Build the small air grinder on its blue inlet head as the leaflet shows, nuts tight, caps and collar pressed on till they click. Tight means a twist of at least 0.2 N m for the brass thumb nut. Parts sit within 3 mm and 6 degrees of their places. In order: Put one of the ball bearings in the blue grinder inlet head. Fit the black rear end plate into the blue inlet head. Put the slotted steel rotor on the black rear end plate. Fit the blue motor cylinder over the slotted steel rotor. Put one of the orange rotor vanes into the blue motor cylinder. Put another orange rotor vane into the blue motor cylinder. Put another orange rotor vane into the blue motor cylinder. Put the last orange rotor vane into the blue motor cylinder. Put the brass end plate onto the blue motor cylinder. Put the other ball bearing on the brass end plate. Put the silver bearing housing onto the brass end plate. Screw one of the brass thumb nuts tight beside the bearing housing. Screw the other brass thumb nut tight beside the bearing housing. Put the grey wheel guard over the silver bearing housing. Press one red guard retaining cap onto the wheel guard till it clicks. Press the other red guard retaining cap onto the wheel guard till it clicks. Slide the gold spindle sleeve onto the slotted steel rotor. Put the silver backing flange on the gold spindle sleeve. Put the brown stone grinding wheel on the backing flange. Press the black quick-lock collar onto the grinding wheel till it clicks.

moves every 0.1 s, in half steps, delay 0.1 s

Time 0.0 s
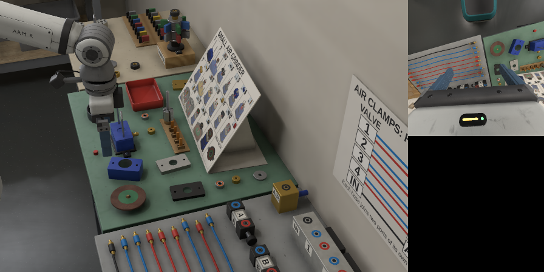C538 R443696497499600500485500599110e353618497

hold
B500500502
B500500508
B499500518
B499500530
R499500502 B499500541
R501500503 B499501552
B499501562
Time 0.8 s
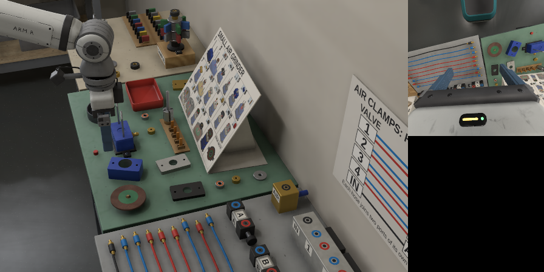C538 R443695502499600500480500598110e352618499

B499501572
R499500502 B498502581
B498502591
B498504600
R499500502 B498504605
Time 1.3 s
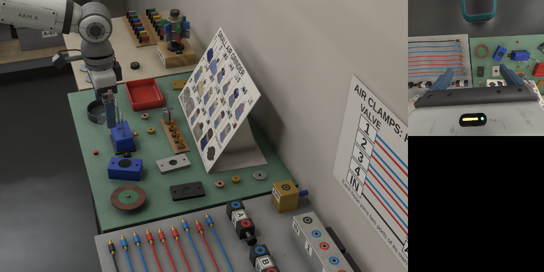C538 R438695524499600500462500593110e350618504

B498505610
R499500502500498500500 B499507613
B498507618
B496507620
B496509620
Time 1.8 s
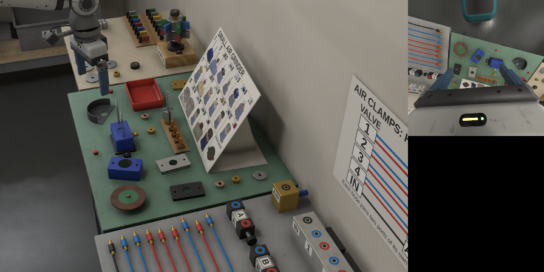C538 R425696556499600499437500578110e346618511

R498498499 B499513618
B500513618
B497510616
B500514611
B503518596
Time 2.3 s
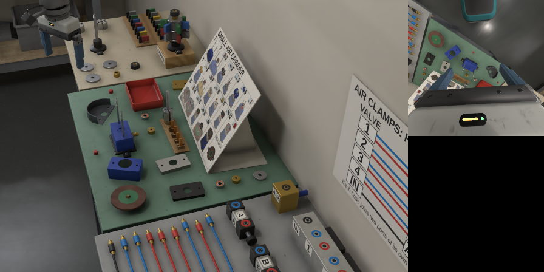C538 R400696583499600499416500553110e339618516

B499513583
R507498486 B498513581
R505494487 B501518567
B500518560
B497516554
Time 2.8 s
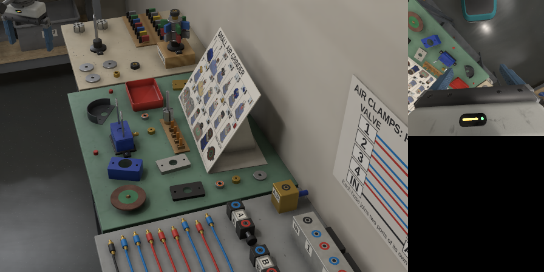C538 R373695602499600500405500530110e332618521

R509494487502502501500 B499518545
B499520536
B498519527
B498519518
R503498495 B502520510
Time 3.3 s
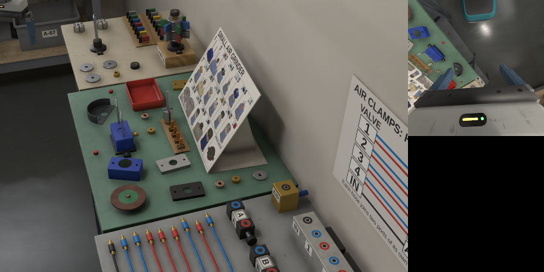C538 R361696608500600499402500520110e330618523

B507520507
R500502504 B514520500
B522519493
B528519490
R500502504 B533518490
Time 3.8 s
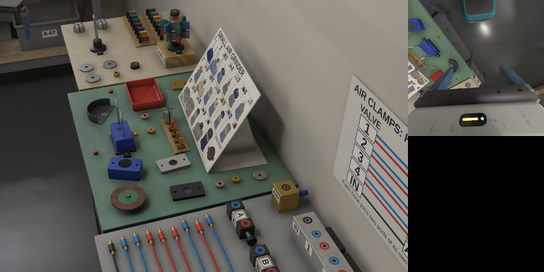C538 R356695616500600499401500514110e329618530

B538517491
B542517492
B546516493
B548516493
B549515493
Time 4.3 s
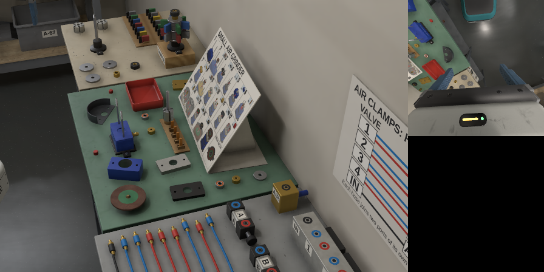C538 R356695639500600499401500512110e331618552

B549515493
R500500500 B549515494
B547514494
B544514493
B539514492
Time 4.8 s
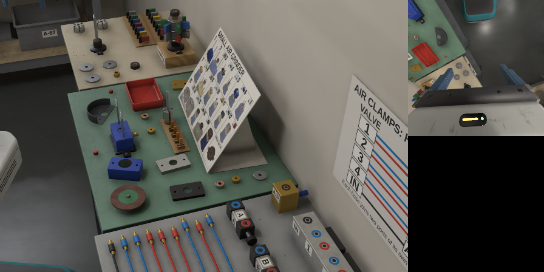C538 R355696667499600499400500509110e333618579

B534514491
B529514490
B523514488
B516514487
B508514485
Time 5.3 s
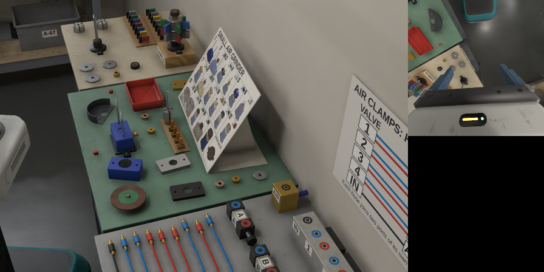C538 R354696687500600499400500506110e334618598

B502514482
B500514476
R501500498 B500514467
B502513454
B504513439
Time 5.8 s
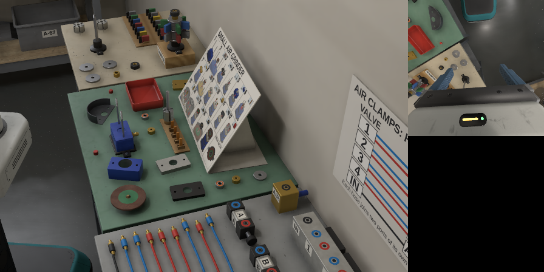C538 R357695689500600499400500509110e335618601

R502500501 B505512422
R504500500 B506512406
B507511394
R501500498500502500500 B508510386
B508508379
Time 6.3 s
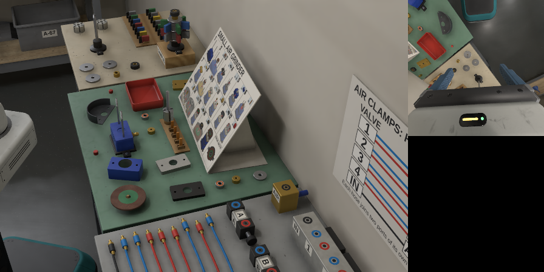C538 R378695686499600499403500525110e340618603

B509507377
R502500501 B509505377
B509503382
B510501390
B509500403
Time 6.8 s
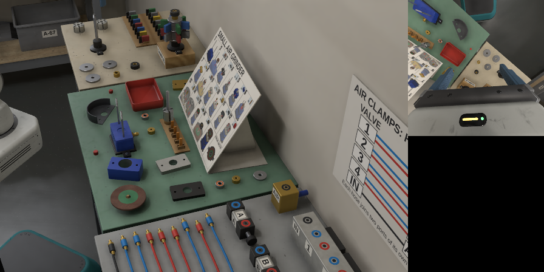C538 R407695673499600499414500551110e349618604

B507500418
B505499436
B504497458
R502502501500498500500
R496500503
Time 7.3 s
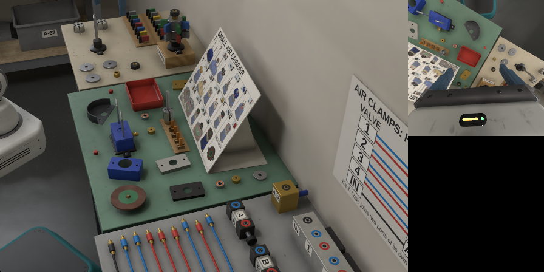C538 R424695660499600500425500566110e354618603

hold
R499500502
hold
hold
hold
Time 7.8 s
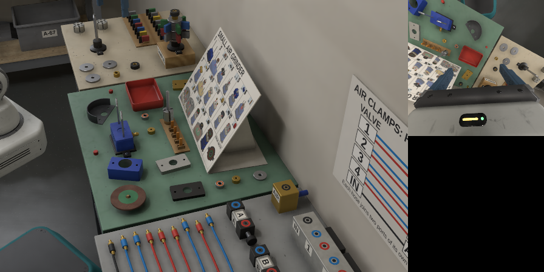C538 R426696659499600500426500567110e354618603

hold
hold
hold
R504510493497492501500 B500500500
R510524485495484504500
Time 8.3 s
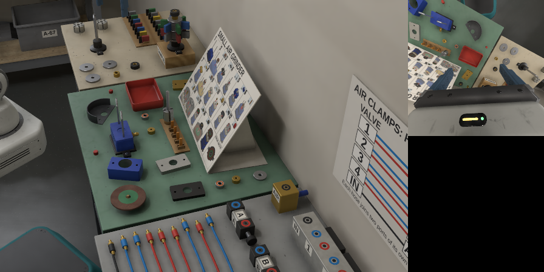C538 R425696659499600500426500567110e354618603

R520548475489470508500
R530566461484456509500
R536580453479446509500
R540588451477444508460
R541590449477442506460
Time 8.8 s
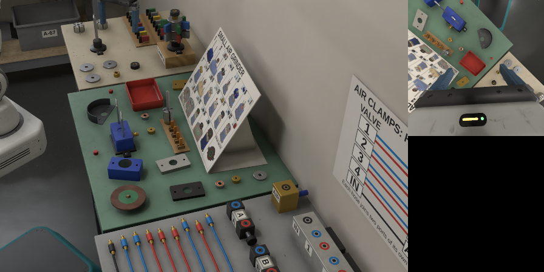C538 R432709651494599487408500540110e363621608

R542590450478442504460
R540590454478446499460
R539592457479450498460
R535594464481454497460
R530598469484462496463
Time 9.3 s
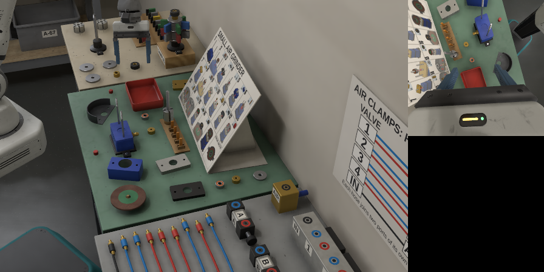C538 R442734638503594466401500490081e377627616

R520602479490474497500
R510604490495486497500
R505600496
R502590501
R500566500501500498500
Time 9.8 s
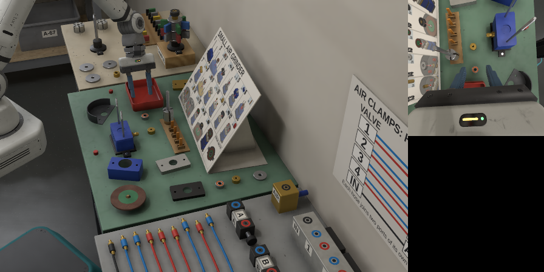C538 R447762633512591460405499469044e390637624

R500540500
R500516500
R499504502
hold
hold
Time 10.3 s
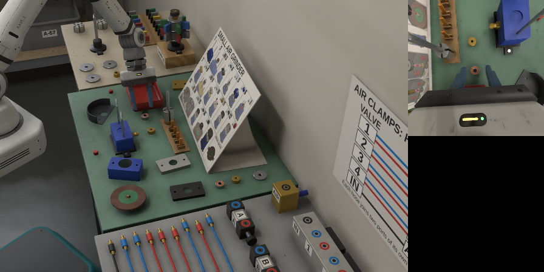C538 R447772633513591460405500469044e396642628

R502508501
R504518502
R505530503
R505536503500498500500
R504532502
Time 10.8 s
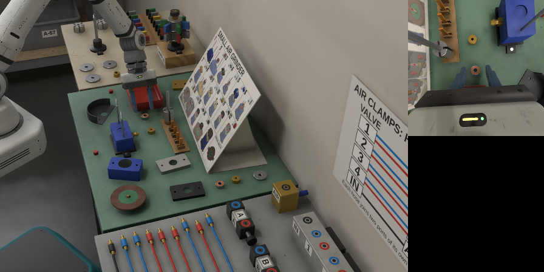C538 R448776634513591460405500469044e398644629

R502524501
R500512500
hold
hold
R500498500500500500469
hold
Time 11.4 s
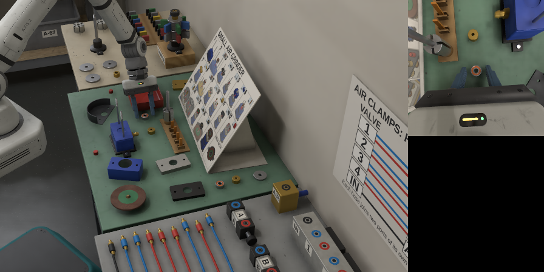C538 R448781634514591460405500468044e401648631

hold
hold
hold
hold
hold
